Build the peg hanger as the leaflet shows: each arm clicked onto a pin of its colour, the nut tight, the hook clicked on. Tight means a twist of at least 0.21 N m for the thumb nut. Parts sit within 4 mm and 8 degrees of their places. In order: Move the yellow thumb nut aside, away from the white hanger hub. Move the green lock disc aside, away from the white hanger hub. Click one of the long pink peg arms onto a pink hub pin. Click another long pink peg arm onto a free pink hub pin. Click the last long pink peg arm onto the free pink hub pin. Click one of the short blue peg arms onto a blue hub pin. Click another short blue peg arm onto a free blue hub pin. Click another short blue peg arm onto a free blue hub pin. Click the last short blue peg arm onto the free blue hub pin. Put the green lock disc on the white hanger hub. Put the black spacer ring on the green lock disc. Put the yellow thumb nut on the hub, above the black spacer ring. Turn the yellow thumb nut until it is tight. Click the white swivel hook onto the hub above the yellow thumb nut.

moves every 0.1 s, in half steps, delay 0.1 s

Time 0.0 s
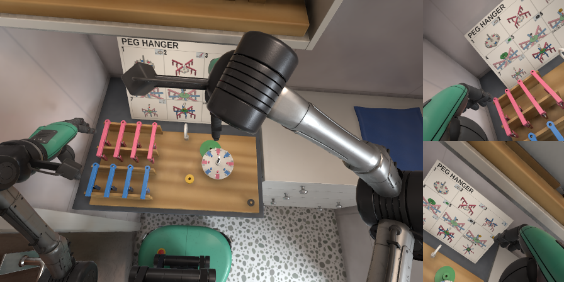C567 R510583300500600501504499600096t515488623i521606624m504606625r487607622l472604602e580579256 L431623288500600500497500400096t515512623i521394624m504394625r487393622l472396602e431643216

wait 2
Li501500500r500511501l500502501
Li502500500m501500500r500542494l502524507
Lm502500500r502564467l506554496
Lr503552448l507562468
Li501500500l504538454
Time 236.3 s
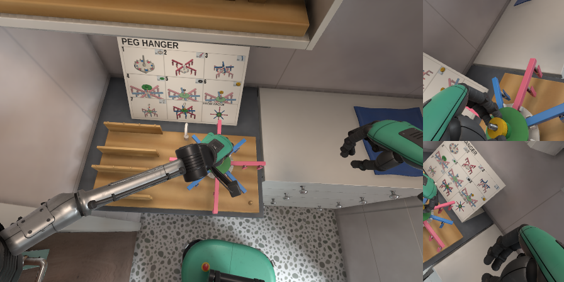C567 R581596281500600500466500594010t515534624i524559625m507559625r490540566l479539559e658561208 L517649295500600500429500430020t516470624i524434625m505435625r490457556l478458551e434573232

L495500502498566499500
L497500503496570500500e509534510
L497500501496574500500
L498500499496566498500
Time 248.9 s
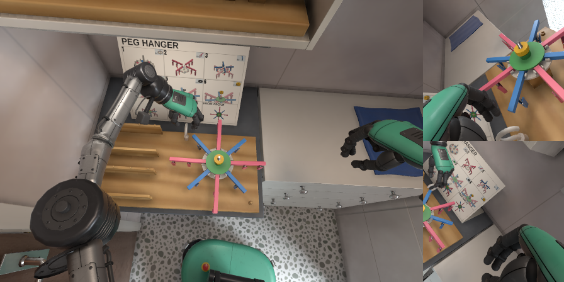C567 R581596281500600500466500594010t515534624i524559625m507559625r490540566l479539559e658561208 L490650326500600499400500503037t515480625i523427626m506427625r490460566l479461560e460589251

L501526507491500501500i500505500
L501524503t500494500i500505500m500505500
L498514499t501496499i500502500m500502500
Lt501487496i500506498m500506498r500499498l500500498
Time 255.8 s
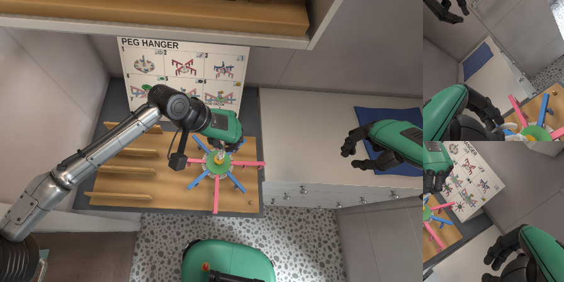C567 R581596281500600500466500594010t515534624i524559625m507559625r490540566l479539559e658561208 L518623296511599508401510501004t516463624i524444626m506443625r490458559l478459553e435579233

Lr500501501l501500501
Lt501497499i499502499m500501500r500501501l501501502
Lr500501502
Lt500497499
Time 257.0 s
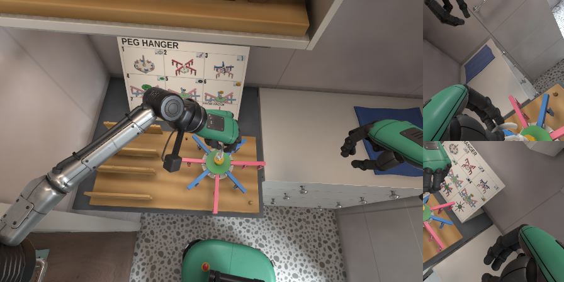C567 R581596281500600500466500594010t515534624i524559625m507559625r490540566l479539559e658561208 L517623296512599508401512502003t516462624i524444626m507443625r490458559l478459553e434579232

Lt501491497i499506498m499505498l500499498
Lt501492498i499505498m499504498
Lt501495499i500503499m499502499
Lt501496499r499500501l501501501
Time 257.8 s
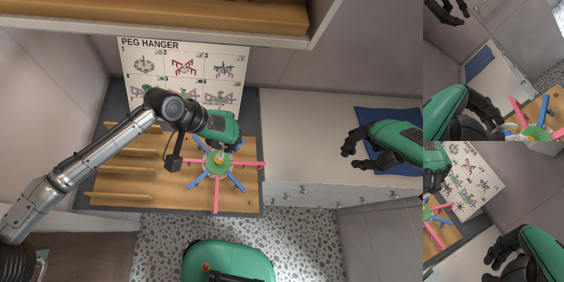C567 R581596281500600500466500594010t515534624i524559625m507559625r490540566l479539559e658561208 L518623296512599508401512502005t516463625i524444625m506443625r490458560l479460554e434579232

L502500501t501493498i499504499m500503499r500500501
L502500501t501489496i499506498m500504498r500500498l500499499
Lt501490497l501499498
Lt501492497i499505498r500500497l501499498
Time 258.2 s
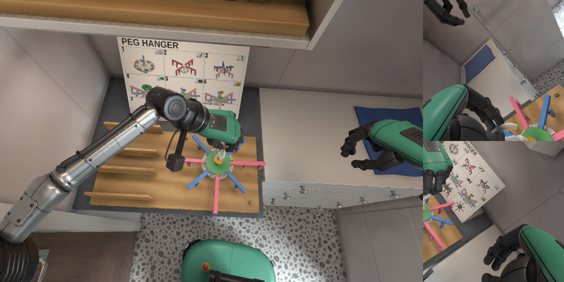C567 R581596281500600500466500594010t515534624i524559625m507559625r490540566l479539559e658561208 L518623296512599508401512502004t516462624i524444626m506443625r490459560l478460555e435579233

Lr500499497l500499498
Lt501491497l500499498
L501502498t501489497i499506498m500505498
L501506498t501487496m500506498r499499498l500500499
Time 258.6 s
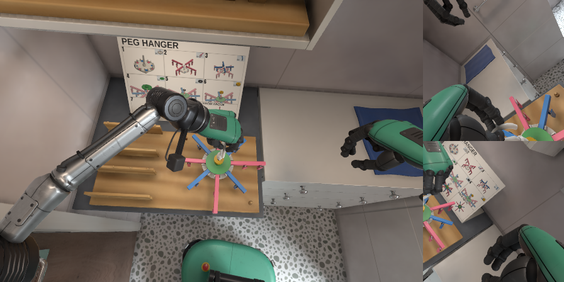C567 R581596281500600500466500594010t515534624i524559625m507559625r490540566l479539559e658561208 L518623296512599508401512502004t516462624i524444625m506444625r490458557l478458552e435579233

L498508499i499507498l500500499
L498506499t501489496i498506498
L498504499t501491497m499504498
L498504499t501493498i499504498
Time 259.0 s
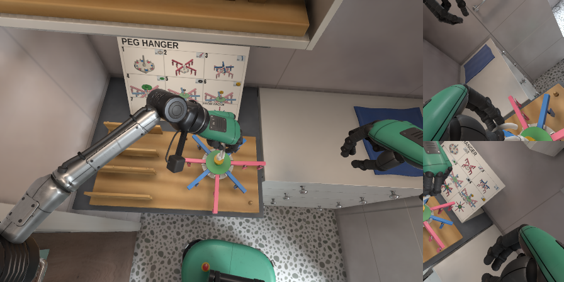C567 R581596281500600500466500594010t515534624i524559625m507559625r490540566l479539559e658561208 L518625296512599508401512502003t516462624i524444626m507444625r489457556l478458551e434579232

Lt501495499m499502499r500500501l501500501
Li500503499r500501502l501501502
hold
Lr500500502
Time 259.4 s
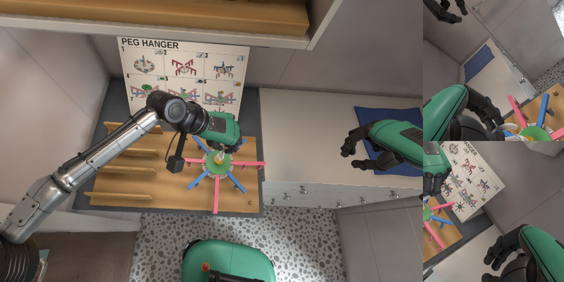C567 R581596281500600500466500594010t515534624i524559625m507559625r490540566l479539559e658561208 L518625296512599508401512502004t516463625i524444625m506443625r490458557l478459552e434580232

Lt500495498r500500501
L498500499500498500500t500496498r500500502l500500501
L496502500t500497499i499503499m500501500r500501502l500501502
L494504499t501495499m500502499
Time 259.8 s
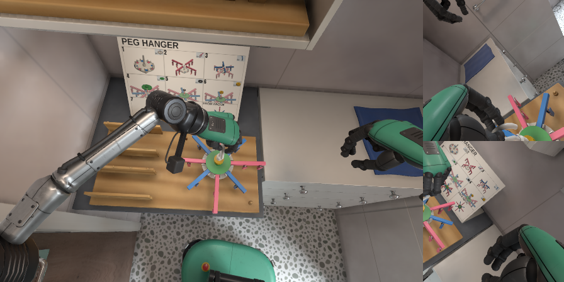C567 R581596281500600500466500594010t515534624i524559625m507559625r490540566l479539559e658561208 L517625296512599508401512501005t515463624i524444626m506443625r490458560l478460554e434580232

L496504498t501491497i499505498m500504498l501500500
L498506499t501490497r500499498l501499498
L500508500t501491497
L500508500r500499497l500499498
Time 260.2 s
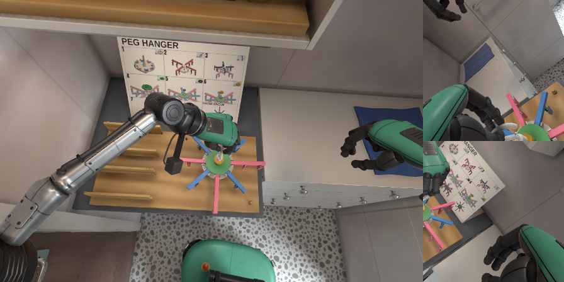C567 R581596281500600500466500594010t515534624i524559625m507559625r490540566l479539559e658561208 L517627296512599508401512501003t516463624i524444625m506444625r490458559l479459553e434580232

L500510500t501490497l500499498
Lr500499498
Lt501489497m500504499
L500502500i499505499
L500498500
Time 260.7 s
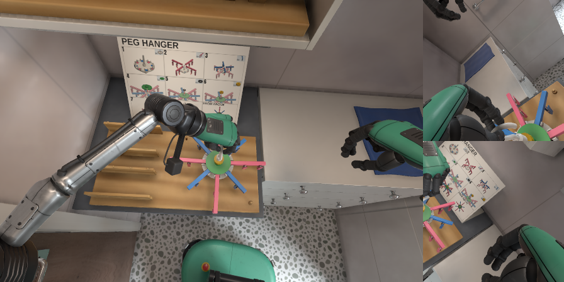C567 R581596281500600500466500594010t515534624i524559625m507559625r490540566l479539559e658561208 L517627296512599508401512501003t516462624i524444625m506444625r490457556l478458551e434580232

L500496500
L500494500t501493497i499504498m500503498
Lt501494498m500502499
Lt500496499i499503499r500501502l500501502
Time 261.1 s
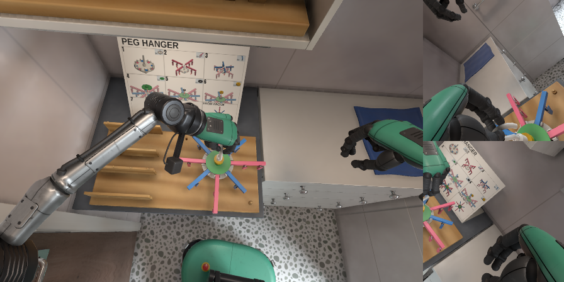C567 R581596281500600500466500594010t515534624i524559625m507559625r490540566l479539559e658561208 L517626296512599508401512501004t516463624i524444626m506444625r490457556l478458551e434580232

Lr500501503
L501496498t501493498r500501502
Lt501494498l501500501
L500496500t500495499i499502499m500501500r500500501
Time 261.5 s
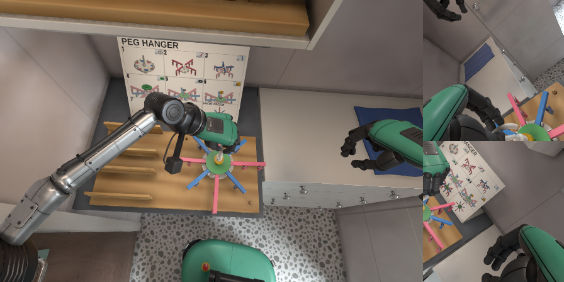C567 R581596281500600500466500594010t515534624i524559625m507559625r490540566l479539559e658561208 L517626296512599508401512501004t516463625i524444626m507443625r490458559l478459553e434580232

L500494500t500496499l501501502
L500492500t500497499r500501502
L501494498r500501503l500501502
Lt500498499l500500502
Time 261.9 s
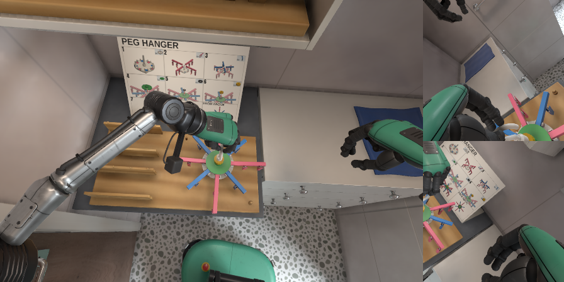C567 R581596281500600500466500594010t515534624i524559625m507559625r490540566l479539559e658561208 L517625296512599508401512501003t516462624i523445625m507444625r490459561l479460555e434580232

Li500501500r500500502l500500502
L500500500
Lt500496499i500501500m500501499
Lt500497499r500500499l500500499
Lt500499500m500501500
L500498500t500501500i500499500m500499501r500500499l500500499
Lt500503500i500498500m500497501r500500501l500500501
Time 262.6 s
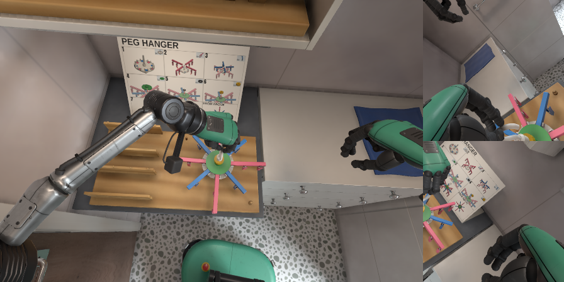C567 R581596281500600500466500594010t515534624i524559625m507559625r490540566l479539559e658561208 L517625296512599508401512501002t515462624i523445625m507445625r490459562l478460556e434580232

L500496500t500503500i500497500m500496500r500500501l500500501
L500486500t500503500i500497500m500496500
L493474497500496500500t500507500i500493500m500493500r500500501l501500501
L463470489497488501500t500512500i500488500m500489500r500500502
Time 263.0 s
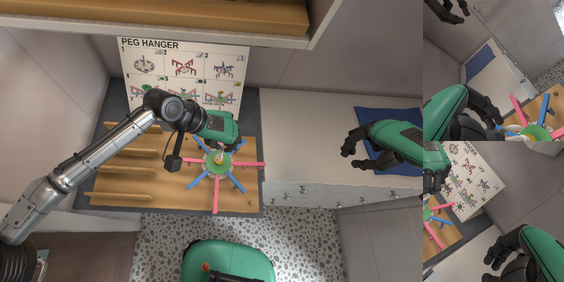C567 R581596281500600500466500594010t515534624i524559625m507559625r490540566l479539559e658561208 L516622296512599508401512500011t515466624i523441625m507440625r490459563l478460557e433579231

L431474477496480505500t500515500i500485500m500486500l500500502
L409482470495474507500r500500502
L399490466493472506500l500500501
L397496467493470506500r500501501
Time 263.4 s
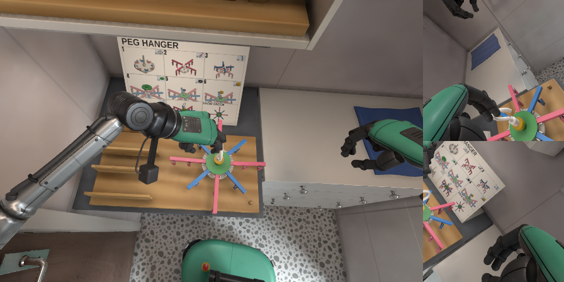C567 R581596281500600500466500594010t515534624i524559625m507559625r490540566l479539559e658561208 L498618290507600506402508482039t515480624i523426625m507426625r490459565l478460559e424577217

L397502467493470506500
L397508467493472506500
L400512468491472505500l500501501e480500424
L421510475491476505500e488502442
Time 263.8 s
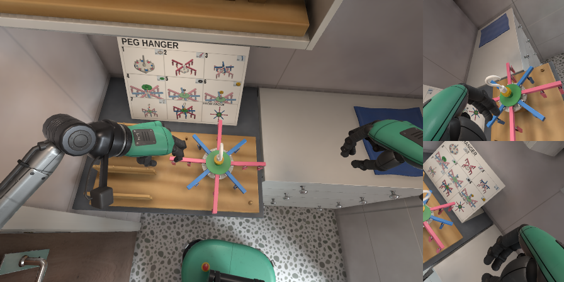C567 R581596281500600500466500594010t515534624i524559625m507559625r490540566l479539559e658561208 L476620283502600502408503461040t515481624i523426625m507426625r490460566l478461559e419576199

L444506483494484504500e492504462
L473502493497492503500e495500481
L492502499e499500497
hold
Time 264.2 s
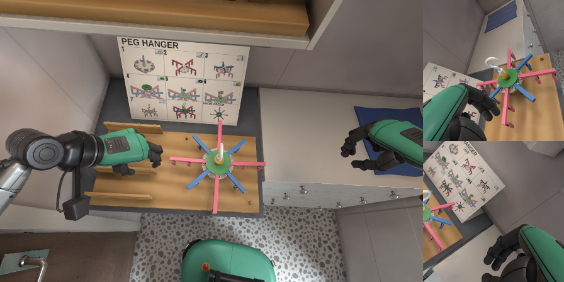C567 R581596281500600500466500594010t515534624i524559625m507559625r490540566l479539559e658561208 L468621280501600500412501453040t515481624i523426625m507426625r490460566l478461560e418576194

hold
hold
hold
hold
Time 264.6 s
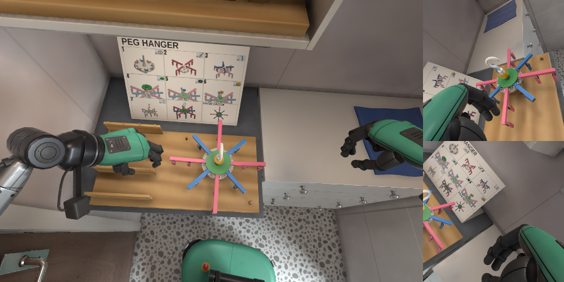C567 R581596281500600500466500594010t515534624i524559625m507559625r490540566l479539559e658561208 L468621280500600499412500453040t515481624i523426625m507426625r490460566l478461560e418576194

hold
hold
hold
hold
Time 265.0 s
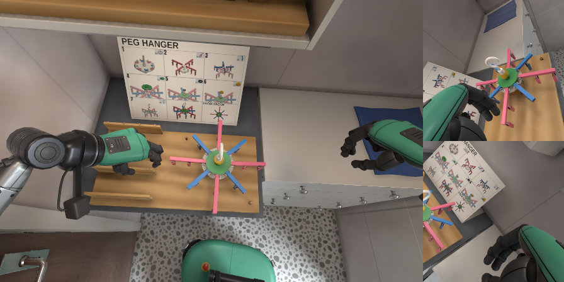C567 R581596281500600500466500594010t515534624i524559625m507559625r490540566l479539559e658561208 L468621280500600499411500453040t515481624i523426625m507426625r490460566l478461560e418576194

done
